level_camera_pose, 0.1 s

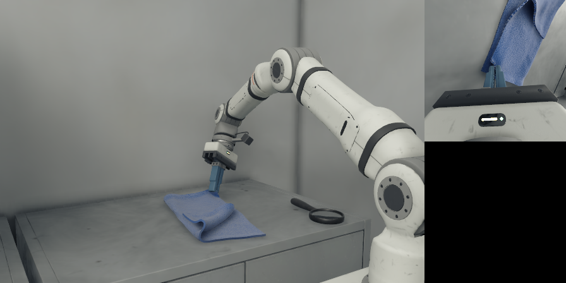R 3 302 1182, -21 87 -46, -55 -49 -68, 3. Camera 337, 0 14 99, 100 1 0
R501575545479587454445451432003

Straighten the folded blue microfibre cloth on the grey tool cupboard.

R501575545479586454445451432004
